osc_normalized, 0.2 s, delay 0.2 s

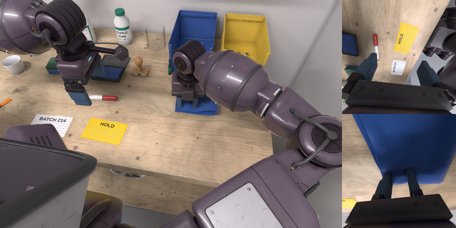R 688 -236 929, 0 0 -100, 12 -99 0, 36. L 577 3 1070, 0 0 -100, -100 -6 0, 94. Camera 220 -286 1466, 60 13 -79, 19 -98 -3

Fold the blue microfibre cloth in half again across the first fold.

[-0.020, -0.011, 0.182, 0.000, 0.000, 0.000, -0.45, 0.000, 0.000, 0.000, 0.000, 0.000, 0.000, -1.00]
